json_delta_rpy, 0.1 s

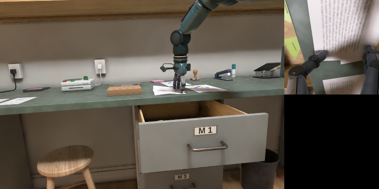R 554 295 201, 11 -1 -99, 99 0 11, 65, tips 0 -16 121, 10 63 123, -10 63 123. Camera -228 532 336, 98 -8 -18, -9 -99 -5

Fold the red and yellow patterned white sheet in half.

{"arm": {"position": {"x": 0.5, "y": 0.9, "z": -1.3}, "rotation": {"roll": 0.1, "pitch": 1.7, "yaw": 0.0}, "grip": 0.65}}
